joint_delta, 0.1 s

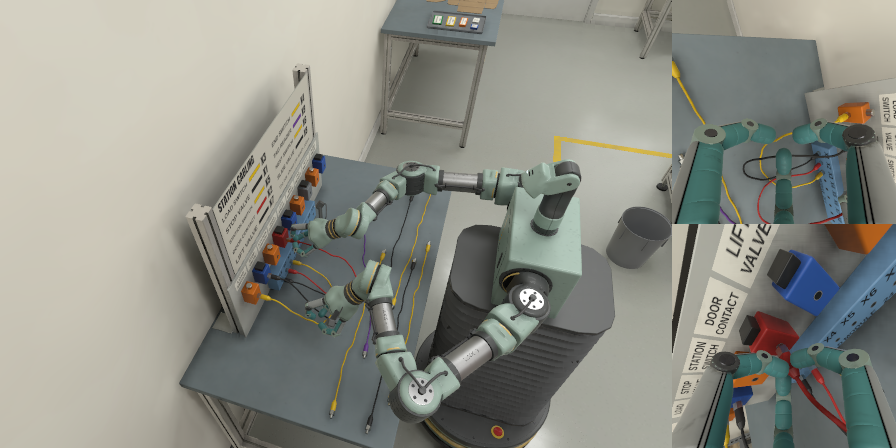R joints 86 2 -84 74 55 -88 -81, 722 75 176, 85 7 -53, -53 -5 -85, 7, tips 0 -3 127, 14 8 133, -13 7 133. L joints 96 59 -82 122 97 -114 -64, 547 338 202, 61 22 -76, 72 26 65, 22, tips 0 19 132, 16 -9 132, -16 -10 133. Torso joints 282. Base. Camera 265 911 1299, 23 -62 -75, -95 -31 -3

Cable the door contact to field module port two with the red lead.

R480496482526412466582502t500496502i502499500m499500499 L500500500500500500500501t500500500i500500500m500500500 B500500500
